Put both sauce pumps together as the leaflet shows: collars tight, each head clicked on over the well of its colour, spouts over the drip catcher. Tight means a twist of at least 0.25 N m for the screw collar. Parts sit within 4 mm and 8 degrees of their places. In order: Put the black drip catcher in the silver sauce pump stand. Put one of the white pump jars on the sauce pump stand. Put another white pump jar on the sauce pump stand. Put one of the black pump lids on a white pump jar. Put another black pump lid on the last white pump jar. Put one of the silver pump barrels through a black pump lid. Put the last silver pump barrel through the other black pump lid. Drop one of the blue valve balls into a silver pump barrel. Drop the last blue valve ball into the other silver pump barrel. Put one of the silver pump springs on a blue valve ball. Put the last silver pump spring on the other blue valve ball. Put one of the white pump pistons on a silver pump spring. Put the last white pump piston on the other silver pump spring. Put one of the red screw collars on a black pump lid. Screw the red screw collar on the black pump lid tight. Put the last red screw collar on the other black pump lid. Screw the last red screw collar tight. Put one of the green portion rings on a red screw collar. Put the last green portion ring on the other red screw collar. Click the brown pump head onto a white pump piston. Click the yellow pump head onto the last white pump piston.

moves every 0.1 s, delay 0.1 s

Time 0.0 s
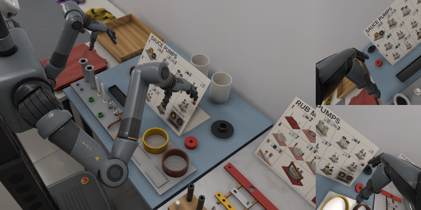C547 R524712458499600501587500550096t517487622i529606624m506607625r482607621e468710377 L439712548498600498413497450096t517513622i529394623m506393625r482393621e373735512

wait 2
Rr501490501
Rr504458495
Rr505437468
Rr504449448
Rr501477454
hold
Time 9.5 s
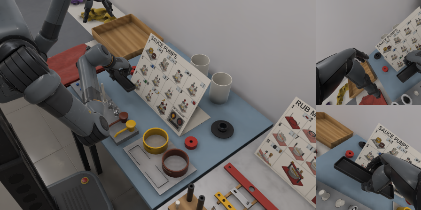C547 R460730513491599510581502559040t517518623i526575625m506575625r487542557e452691405 L439674549498600498413497450096t517513622i529394623m506393625r482393621e373697512

R510503470
R513503462
R515503458e503491458
R516503458
R517503459
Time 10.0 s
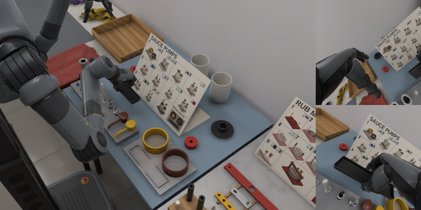C547 R467732495491599510581502559040t517518623i526575625m506575625r487542557e452689388 L439674548498600498413497450096t517513622i529394623m506393625r482393621e374697512

R516504460
R515504459e498480460
R514504457
R515504457
R516504459e497474466
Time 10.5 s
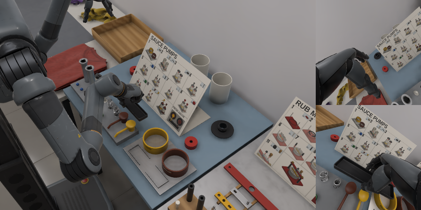C547 R476734470490599510580502559040t517518623i526575625m506575625r487542557e450677362 L439674548498600498413497450096t517513622i529394623m506393625r482393621e373697512

R517504460
R517504460
R517504459
R516505459e496468475
R515507459
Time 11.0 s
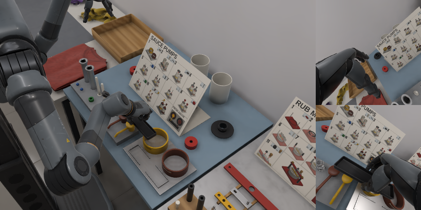C547 R484736451490599510580502559040t517518623i526574625m506575625r487542557e449664349 L439674548498600498413497450096t517513622i529394623m506393625r482393621e373697512

R514509459
R512511462
R510514466
R508516472
R506517478t503524495r500501499
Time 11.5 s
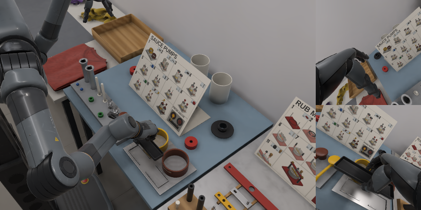C547 R491743430490599510580502559040t517518623i526574625m506575625r487542557e444651340 L439674548498600498413497450096t517513622i529394623m506393625r482393621e373697512

R505519481
R504521482
R503522483
R503520485
R502516488
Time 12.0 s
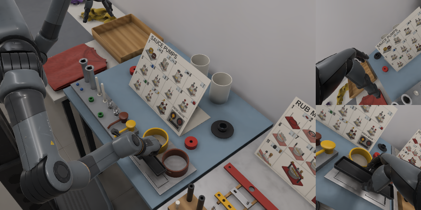C547 R493753421490599510581502559040t517518623i526575625m506575625r486543556e441654340 L439674548498600498413497450096t517513622i529394623m506393625r482393621e373697512

R502511491
R501506496
hold
hold
hold
hold
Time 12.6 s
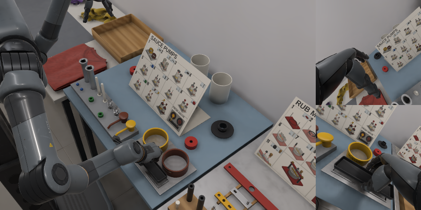C547 R494758418490599510581502559040t517518623i526575625m506575625r486543556e439656340 L439674548498600498413497450096t517513622i529394623m506393625r482393621e373697512

R500502500
R500505500501500500500
R500508500
R501509499502500500500
R501508499
R500506500
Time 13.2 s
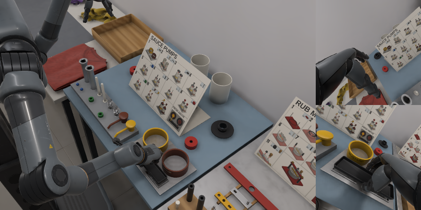C547 R494761418490599512581501559040t517518623i526575625m506575625r486543556e438660341 L439674548498600498413497450096t517513622i529394623m506393625r482393621e373697512

R499505500
R499505500
R500505500
R500503500
hold
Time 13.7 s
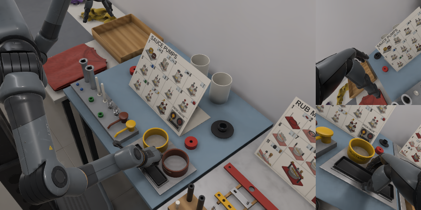C547 R494764418490599512580501559040t517518623i526575625m506575625r486543556e437662342 L439674548498600498413497450096t517513622i529394623m506393625r482393621e373697512

R500500499
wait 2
R500500500t502518497i499491498m500491498
Rt501506499i500497499m500497499
Rt500499500i500501500m500501500
Rt500499500i500501500
Rt500499500i500502500m500502500
Rt500498500i500502500m500502500
Rt500496500i500505500m500505500r500499502
Rm500505500r500499505
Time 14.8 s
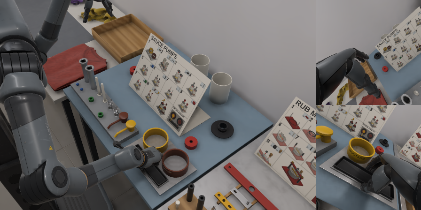C547 R494764418490599512580501559046t517515624i526578625m506578625r486543556e437662342 L439674548498600498413497450096t517513622i529394623m506393625r482393621e373697512

Rt500498500m500505500r500499505
Rr500499505
Rr500499505
Rr500499504
Rr500499503
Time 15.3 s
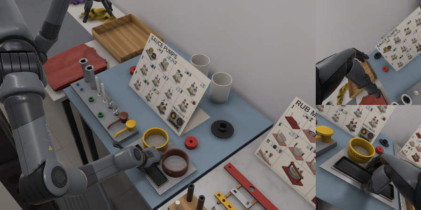C547 R494764418491599512580500559053t517512624i527581625m506582625r487541564e437662342 L439674548498600498413497450096t517513622i529394623m506393625r482393621e373697512

hold
hold
R500493500500500501500m500500499
R500485500e509484494
R500476500m500499500
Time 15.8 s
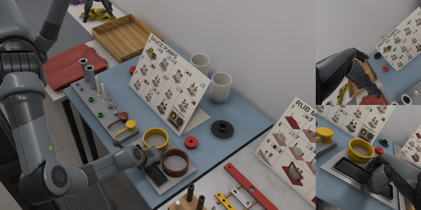C547 R494761418490599512580501559053t517512624i527581625m506582624r487540566e438659341 L439674548498600498413497450096t517513622i529394623m506393625r482393621e373697512

R501470500
R502467502
R504468504500498500500t500497500i500503500m500503500
R508470507499492499500
R512471511499486498500m500502500
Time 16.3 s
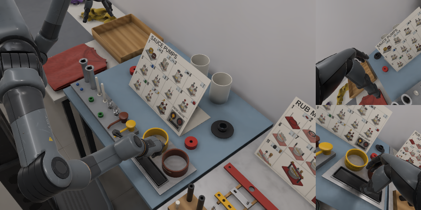C547 R496745419490599511577501563057t517510624i527583625m506584624r487540566e445644338 L438674548498600498413497450096t517513622i529394623m506393625r482393621e374697512

R516471514499484498500t500495500i500504500m500504500
R518472516499484498500t500497500i500502500m500502500
R519474515499484498500t500493500i501507500m500507500
R519475513499485498500t500499500i500502500m500501500
R518475513499486498500t500494500i501506500m500506500e521472516
